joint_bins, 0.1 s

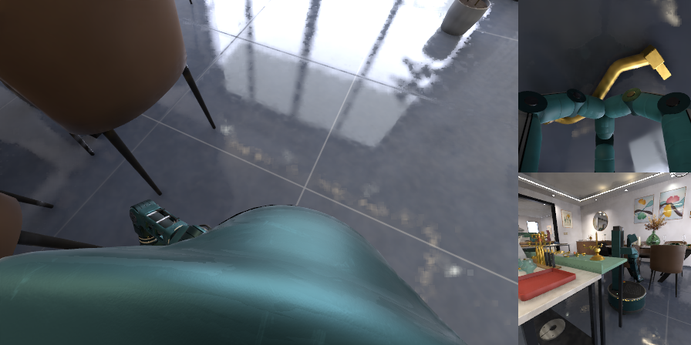R joints -75 26 45 34 -93 55, 119 385 20, 0 0 -100, 97 25 0, 0, tips 0 -8 136, 6 4 138, -6 4 137. Torso joints 26. Base. Camera 91 18 901, 44 13 -89, 28 -96 0

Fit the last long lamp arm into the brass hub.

128 128 128 128 128 128 41 128 123 129 133 131 128 124 131 129 128 128 128 128
